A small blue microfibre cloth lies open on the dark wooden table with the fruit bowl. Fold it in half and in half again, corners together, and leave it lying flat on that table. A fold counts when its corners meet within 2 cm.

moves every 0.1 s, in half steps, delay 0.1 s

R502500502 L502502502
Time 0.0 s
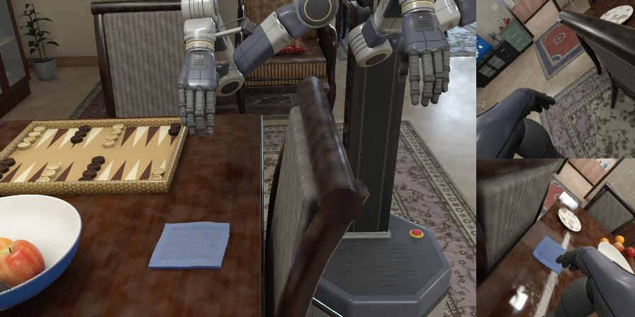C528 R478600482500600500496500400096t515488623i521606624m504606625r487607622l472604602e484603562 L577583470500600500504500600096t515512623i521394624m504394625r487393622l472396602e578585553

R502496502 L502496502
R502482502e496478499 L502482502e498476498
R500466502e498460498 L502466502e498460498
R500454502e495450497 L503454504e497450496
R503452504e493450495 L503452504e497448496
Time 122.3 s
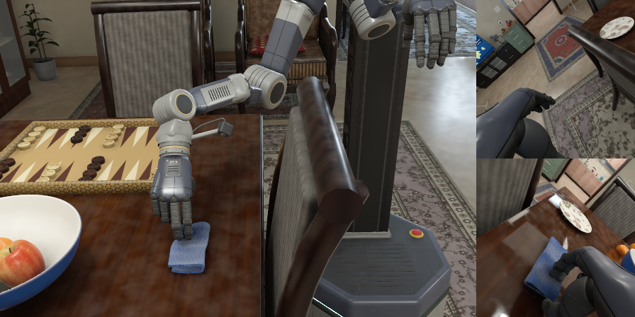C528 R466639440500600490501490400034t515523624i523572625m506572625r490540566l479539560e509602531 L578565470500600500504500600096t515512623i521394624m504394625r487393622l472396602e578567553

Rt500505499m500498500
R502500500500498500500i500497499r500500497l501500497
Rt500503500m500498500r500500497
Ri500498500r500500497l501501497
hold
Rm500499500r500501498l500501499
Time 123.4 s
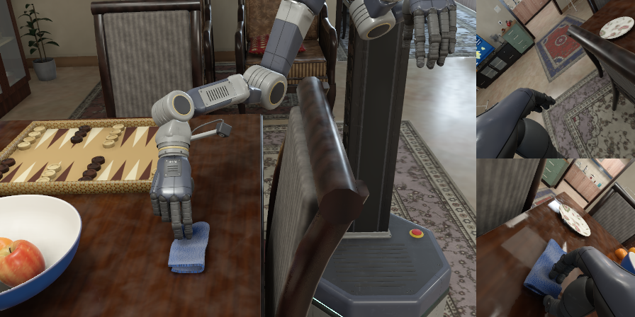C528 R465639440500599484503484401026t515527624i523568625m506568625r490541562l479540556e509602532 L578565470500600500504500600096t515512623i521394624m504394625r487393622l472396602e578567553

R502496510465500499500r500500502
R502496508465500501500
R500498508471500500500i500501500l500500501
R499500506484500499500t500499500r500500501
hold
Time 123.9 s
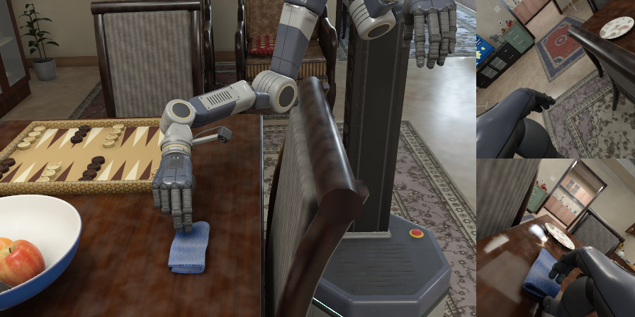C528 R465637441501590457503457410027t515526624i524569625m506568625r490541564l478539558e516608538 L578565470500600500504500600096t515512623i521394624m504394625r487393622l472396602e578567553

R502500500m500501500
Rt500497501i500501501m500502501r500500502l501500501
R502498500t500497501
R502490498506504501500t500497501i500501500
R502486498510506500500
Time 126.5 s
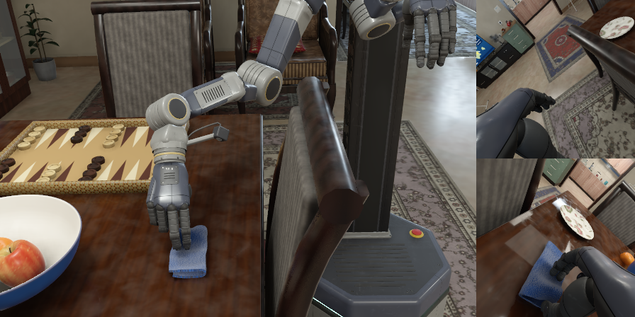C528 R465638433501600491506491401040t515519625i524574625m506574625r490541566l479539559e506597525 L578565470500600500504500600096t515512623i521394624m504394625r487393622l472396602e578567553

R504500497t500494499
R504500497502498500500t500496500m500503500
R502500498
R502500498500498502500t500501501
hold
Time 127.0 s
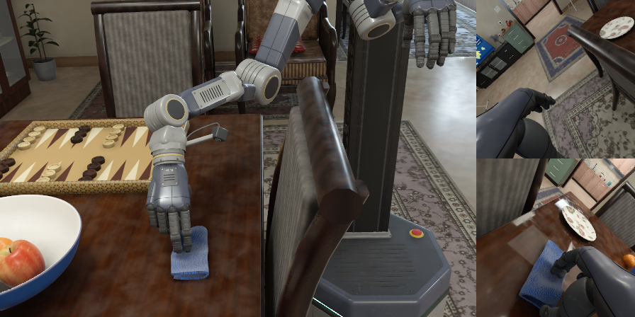C528 R465639432501600492508492401051t515513624i524578625m506580625r490541566l479539559e505596524 L578565470500600500504500600096t515512623i521394624m504394625r487393622l472396602e578567553

R502500502t500504500i500498500m500499500r500500499
Rt500505500m500498500r500500497l500500498
Ri500498500m500497500
Ri500498500r500500497l500500497
Rm500498500
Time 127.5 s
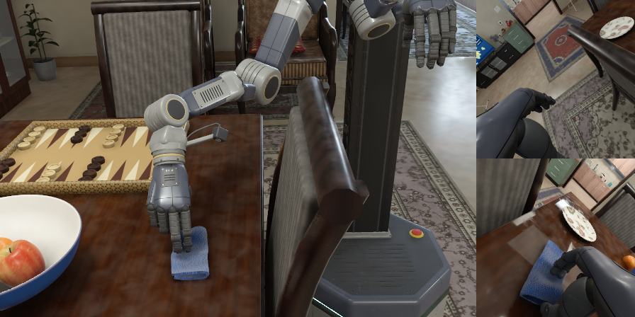C528 R465638432500600492509492401045t515518624i524577625m506578625r490541564l479539558e505596524 L578565470500600500504500600096t515512623i521394624m504394625r487393622l472396602e578567553

Rt500502500i500498500m500498500
R502492502t500503500i500497500m500497500
R502482502r500500499l500501500
R502476500t500503500i500497500m500497500l500501499
R504476497t500503500i500497500r500501499
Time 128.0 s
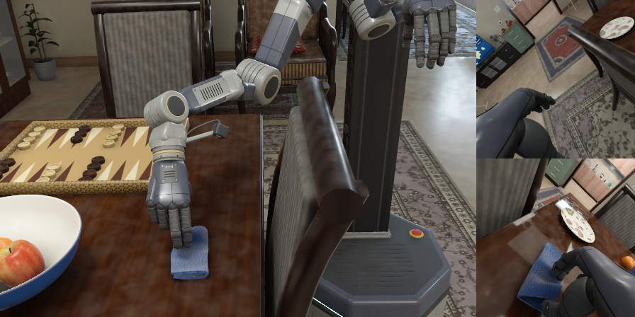C528 R466636432500600492509492401038t515521624i524573625m506574625r490541562l478540556e505596524 L578565470500600500504500600096t515512623i521394624m504394625r487393622l472396602e578567553

R505480487502500500500t500503500m500498500
R506486480504500499500t500499500i500501500r500499505l501498503
R506492489r500499505
Rr500499503
Rr500500501l500500501
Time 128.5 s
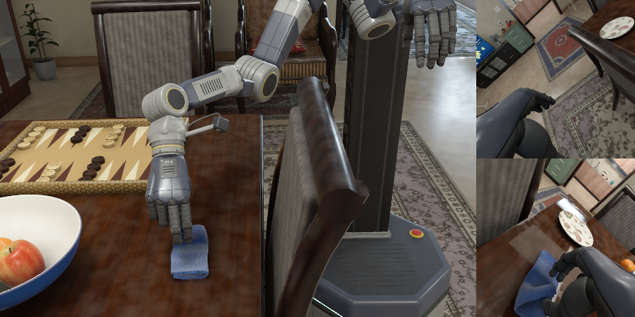C528 R466632429501600494509494401035t515522624i524572625m506572625r490540565l479538558e504593521 L578566470500600500504500600096t515512623i521394624m504394625r487393622l472396602e578567553

R502496502l500501501
R501486496
R502480489
R508492480504502501500l500500501
R513506473508504500500
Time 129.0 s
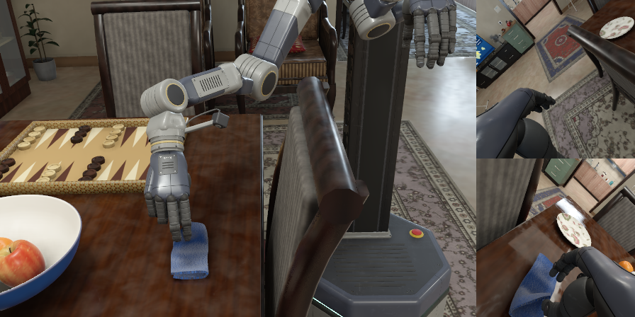C528 R467630426501600495508495400036t515521624i524573625m506572625r490540566l479539559e503591518 L578565470500600500504500600096t515512623i521394624m504394625r487393622l472396602e578567553

R513514475508506500500
R513516481506504501500
R509512492502502502500
hold
hold
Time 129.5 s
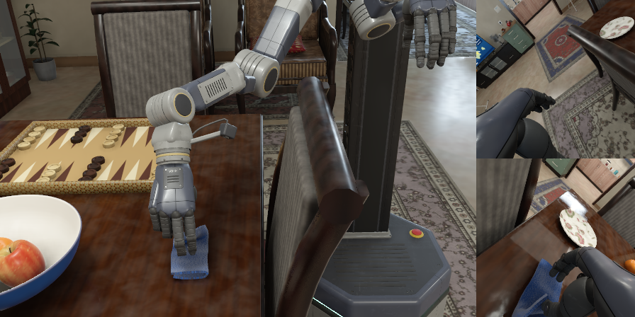C528 R469633422500600500505500400036t515521624i524573625m506572625r490540566l479539560e504587514 L578566470500600500504500600096t515512623i521394624m504394625r487393622l472396602e578567553

hold
R499498515494498501500
R498498529488496500500
R497502535481496498500
R495504538479496498500
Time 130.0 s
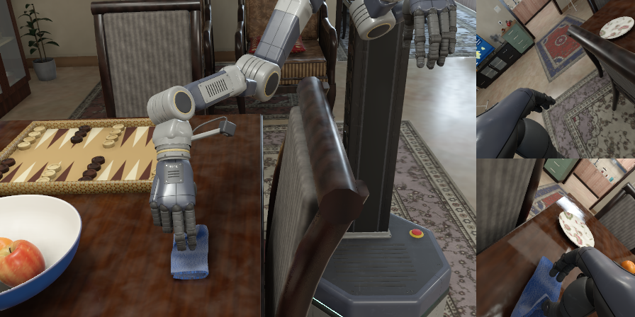C528 R469632425500600493507493400036t515521624i524573625m506572625r490540566l479539560e505591518 L578566470500600500504500600096t515512623i521394624m504394625r487393622l472396602e578567553

R495506538477498498500
R495510536477500498500
R495510536477500498500
R495510536479500498500
R497508533481500498500
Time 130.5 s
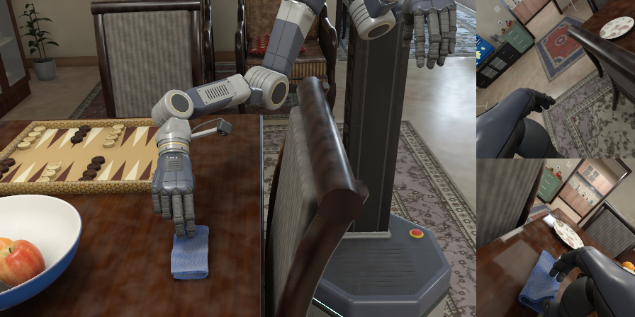C528 R467634434502596472508472404036t515521624i524573625m506572625r490540566l479539560e510602530 L578565470500600500504500600096t515512623i521394624m504394625r487393622l472396602e578567553

R498506531483500497500
R500504518
hold
hold
hold
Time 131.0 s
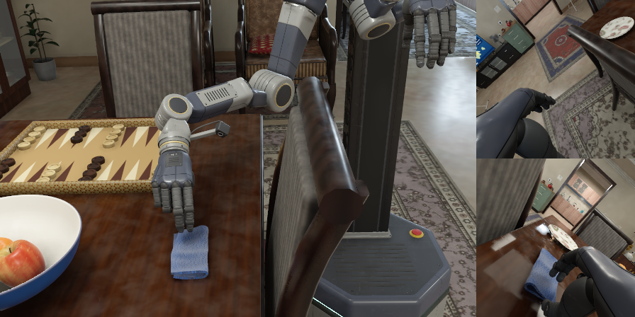C528 R466635439503593463507463407036t515521624i524573625m506572625r490540566l479539560e514606535 L578565470500600500504500600096t515512623i521394624m504394625r487393622l472396602e578567553

R503488495508500500500
R505476485517500503500
R510478467527502503500
R513488453535504503500
R513498444535508503500
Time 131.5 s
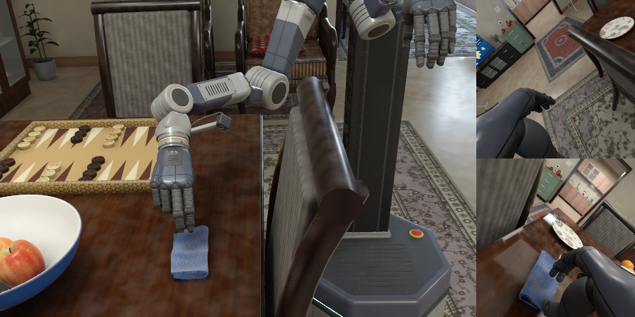C528 R468632434502598478507478403036t515521624i524573625m506572625r490540566l479539560e510603531 L578565470500600500504500600096t515512623i521394624m504394625r487393622l472396602e578567553

R513504444531510502500
R509510453521506502500
R503512467511502502500
R501510485504500501500
R502502498
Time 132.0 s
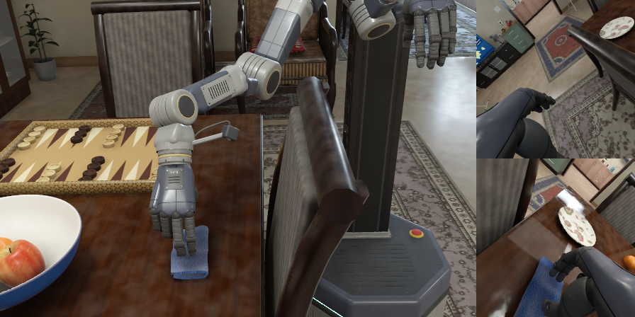C528 R469634422500600500502500400036t515521624i524573625m506572625r490540566l479539560e505589515 L578565470500600500504500600096t515512623i521394624m504394625r487393622l472396602e578567553

hold
hold
R502502502
R502506502
R502510502
R502510502
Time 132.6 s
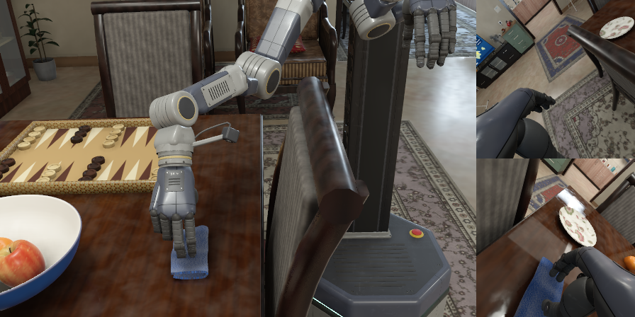C528 R469634422500600500502500400036t515521624i524573625m506572625r490540566l479539560e505589515 L578565470500600500504500600096t515512623i521394624m504394625r487393622l472396602e578567553

R500510502
R500512502
R502512502
R502512502
R502510502
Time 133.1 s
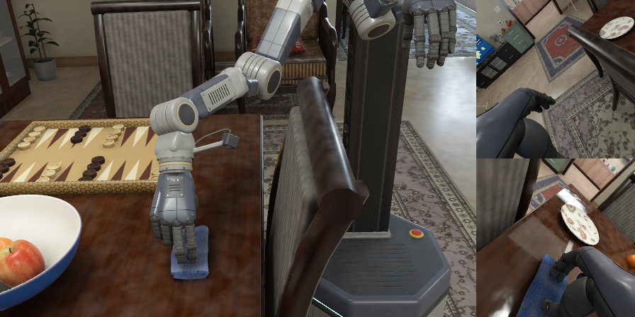C528 R469638422500600500502500400036t515521624i524573625m506572625r490540566l479539560e505589515 L578565470500600500504500600096t515512623i521394624m504394625r487393622l472396602e578567553

R502510502
R502514502
R500500502
R502500502m500501501
hold
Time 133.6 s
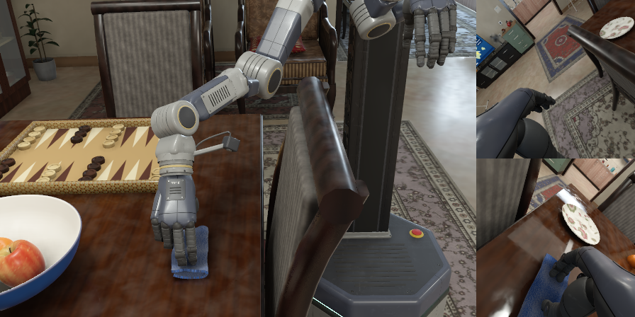C528 R469638422500600499502500400036t515521624i524572625m506572625r490540566l479539560e505589514 L578565470500600500504500600096t515512623i521394624m504394625r487393622l472396602e578567553

hold
Rm500502501
Rt499501500
Rm500500501
R502504502t500505500i500496500m500495500
R503508504t500505500m500494500
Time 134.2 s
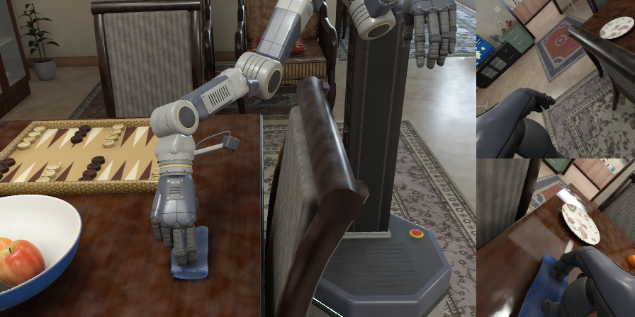C528 R469638422500600500502500400034t515522624i523572625m506571626r490540566l479539560e505589514 L578565470500600500504500600096t515512623i521394624m504394625r487393622l472396602e578567553

Rt500505500i500496500m500494499
R503508504502500498500t500505500i500496500m500494500
Rt500505500i500496500m500495500
Rt500505500i500496500m500495500
Rt500505500i500496500m500495500
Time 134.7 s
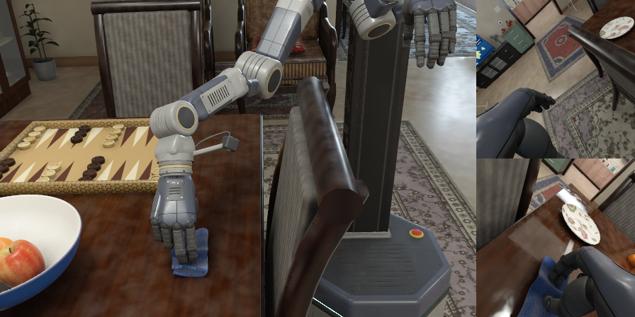C528 R469639422500600500502500400022t515528625i523566625m506563625r490540566l479539560e505589514 L578565470500600500504500600096t515512623i521394624m504394625r487393622l472396602e578567553

Rt500506500i500496500m500495500
Rt500506500i500496500m500495500
Rt500507499i500495500m500494499
Rt501508499i500495500m500494499
Rt501504499i500495500m500494500
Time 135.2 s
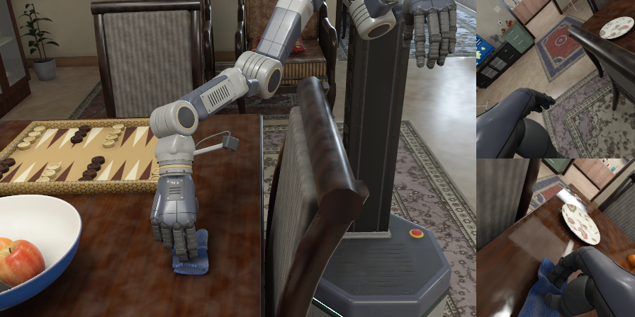C528 R469638422500600500502500400012t514531625i524560626m507557626r490540566l479539560e505589514 L578565470500600500504500600096t515512623i521394624m504394625r487393622l472396602e578567553

Ri500494500m500499500
Ri500493499
R501498504494500501500i500493499
R502484502486500501500i500492499
R502464502482500500500
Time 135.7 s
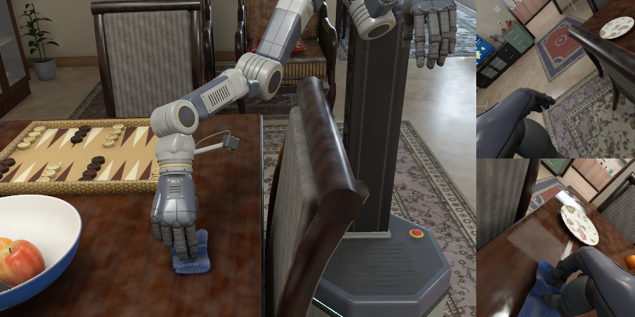C528 R469638422500600496502496400009t514532625i525554626m507557626r490540566l479539560e506590515 L578566470500600500504500600096t515512623i521394624m504394625r487393622l472396602e578567553

R500448502482500500500m500498499
R500442502487500498500t501513497i497494498m499494498r500500499l500500499
R502442502t502521493i496491496m499490495r500500497l501500497
R503448505490500500500t503527491i496488495m499489495
R503460514478500500500t504525491m499490495r500500497l501501497
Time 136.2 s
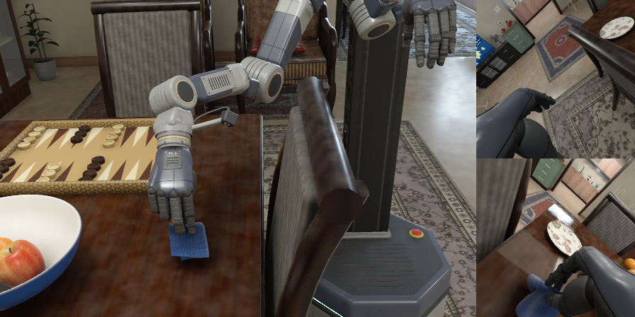C528 R469623421501599484502484401004t513534625i524552626m506554625r490540564l479539558e506593518 L578565470500600500504500600096t515512623i521394624m504394625r487393622l472396602e578567553

R504476520461500500500m499490495r500500497l501500497
R505490524447500499500i496487495m499489495r500500497
R505500524447500499500r500500497l500500498
R504502520453500497500t505523491r500500497l500500498
R502504512467500499500t505524491m499489494l500500498
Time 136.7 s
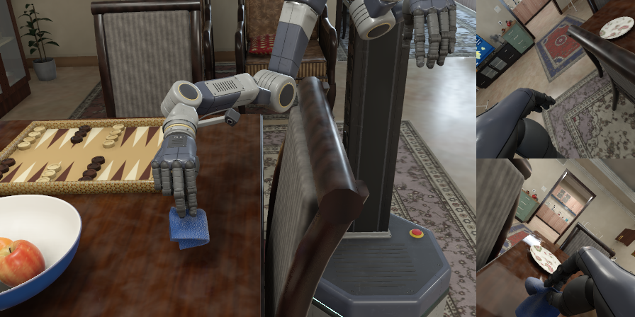C528 R470618425501584446502446416001t512535624i525550626m506554626r491540560l479539554e515604530 L578565470500600500504500600096t515512623i521394624m504394625r487393622l472396602e578567553

Rm499488494r499501498l500501498
R502502502
Rt505524491
Ri495488495r500501499l500501499
hold
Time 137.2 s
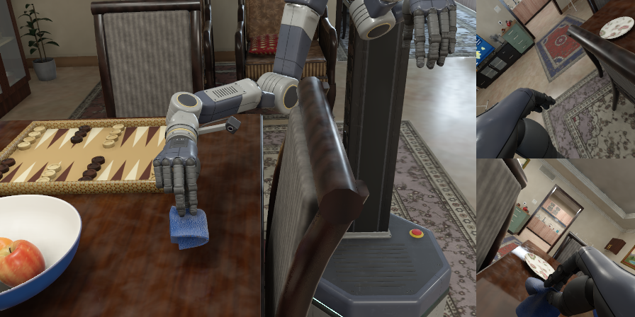C528 R470618425501579438501438421001t512536624i525550626m506554626r490541557l479540552e518607533 L578565470500600500504500600096t515512623i521394624m504394625r487393622l472396602e578567553

Rr500501499l500501499
Rr500502499
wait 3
R502514508494500501500
R501526516492500500500
R500532522494500499500
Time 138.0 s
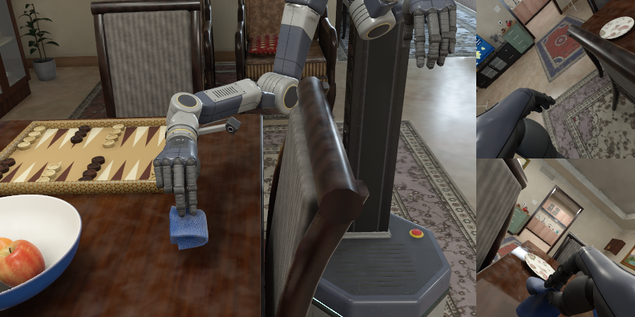C528 R470620426501577437501437423001t512536624i524550626m505554626r490543556l478542551e520608534 L578565470500600500504500600096t515512623i521394624m504394625r487393622l472396602e578567553

R501532524494500501500
R501532526
R500530529
R500528531
R500528533
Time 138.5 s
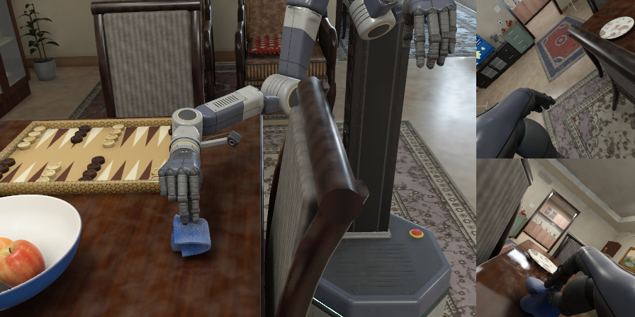C528 R470629433501575434501434425001t512536624i524550626m505554626r490543556l478542551e523610538 L578565470500600500504500600096t515512623i521394624m504394625r487393622l472396602e578567553

R500526533
R500524533
R500520533
R502518528
R501512516
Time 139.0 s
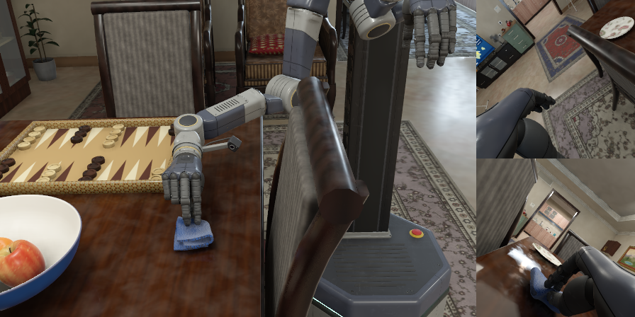C528 R470635442501575434501434425001t512536624i524550626m505554626r490543556l478542551e526612542 L578565470500600500504500600096t515512623i521394624m504394625r487393622l472396602e578567553

R501504506
hold
hold
Rt505521492i497491496m500491494r500500501l500500501
R500498502t504508497i499502500m501500498r500498503l501499503
Rt503494499i501514500m501512499r500498505l501498507
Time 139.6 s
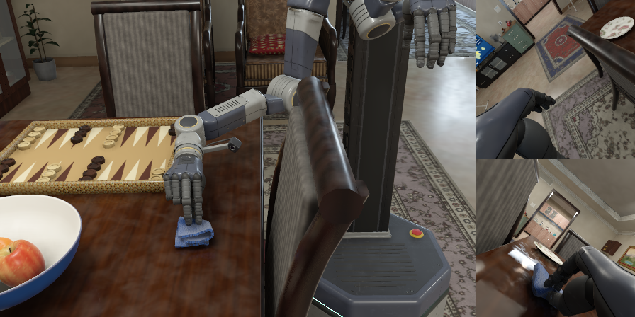C528 R470636443501575434501434425001t512536624i525550626m506554626r490543556l478542551e526612542 L578565470500600500504500600096t515512623i521394624m504394625r487393622l472396602e578567553

R502496502t503488500i499513499m500514500r500498508l500498505
Rt502486501i499516499m500514500
R502498502t501492501i499510500m500507501r500500504l500500502
Ri499505500m500502500r500500502
R500498502t500501500m500499500
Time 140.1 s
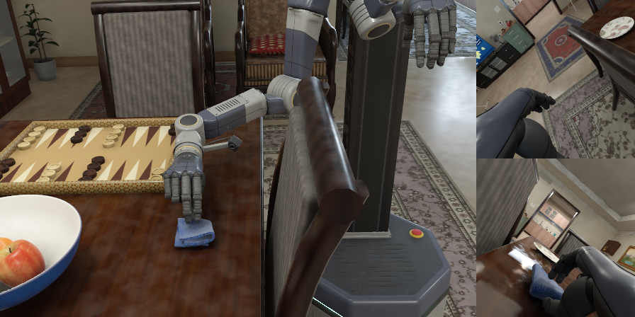C528 R470635443501575434501434425031t515524624i524569625m506570625r490540565l478539557e526612543 L578565470500600500504500600096t515512623i521394624m504394625r487393622l472396602e578567553

R500496502t500501500l500500501
R501494504
hold
hold
Rl501500501
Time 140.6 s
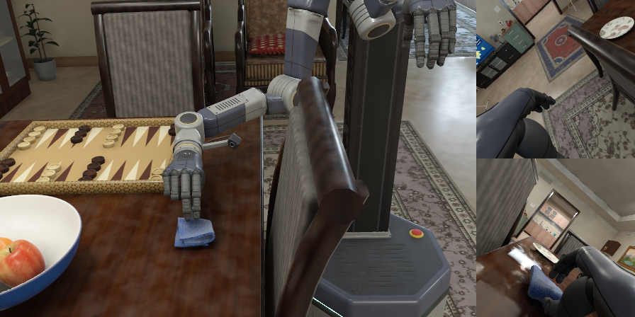C528 R470634443501575434501434425030t515524625i523570625m506569625r490540566l479539559e527612543 L578565470500600500504500600096t515512623i521394624m504394625r487393622l472396602e578567553

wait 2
R501496504502500500500t500492500i500508500m500508500
R502494508506500499500t500483500i500517500m500517500
R502492508508500500500t500476500i500523500m500522500
R503490505510500500500t500479500i500520500m500520500
R502490500516500501500
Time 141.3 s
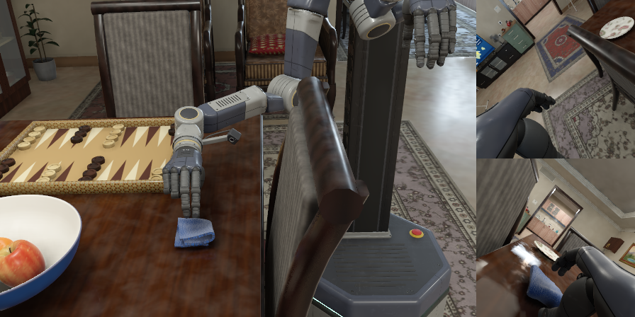C528 R470633445501578438501438422069t515505625i523590626m507589626r490540566l479539560e526613543 L578565470500600500504500600096t515512623i521394624m504394625r487393622l472396602e578567553

R501492494523500502500
R502494489525500501500
R504494487525500501500
R503496485525500501500
R501496484525500501500
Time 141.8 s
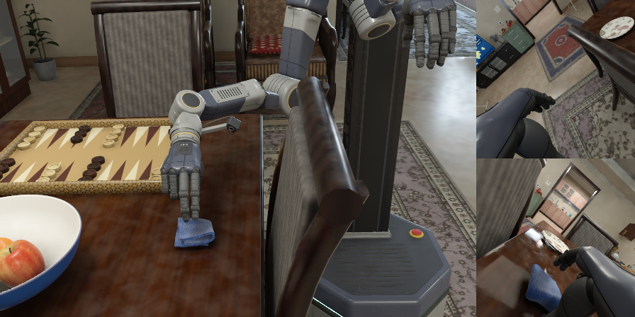C528 R470631443501590456501456410086t515496625i523597625m507597626r490540566l479539560e523611540 L578565470500600500504500600096t515512623i521394624m504394625r487393622l472396602e578567553

R501498485525500501500
R501498485523498502500
R503500485523498502500
R503502485523498502500
R503502485520500500500
